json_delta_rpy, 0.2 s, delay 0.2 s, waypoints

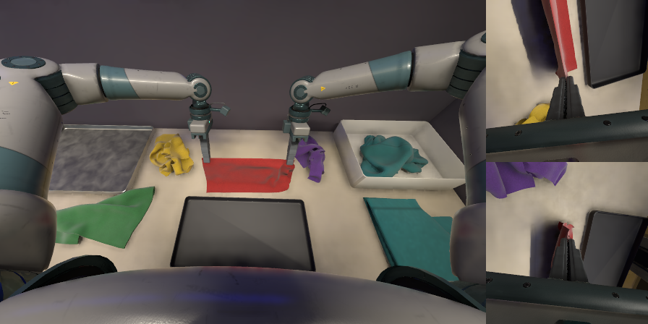R 513 -165 132, -34 0 -94, -94 0 34, 2. L 513 153 134, -35 0 -94, -94 0 35, 2. Base. Camera 128 2 680, 56 2 -83, 3 -100 0

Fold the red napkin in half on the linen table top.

{"right": {"position": {"x": 43.1, "y": -0.3, "z": -54.0}, "rotation": {"roll": -0.1, "pitch": 0.3, "yaw": 0.0}, "grip": 0.00}, "left": {"position": {"x": 43.6, "y": 0.9, "z": -55.1}, "rotation": {"roll": 0.0, "pitch": 0.3, "yaw": 0.0}, "grip": 0.00}, "base": {"forward": 0.0, "left": 0.2, "turn_left": 0.0}}
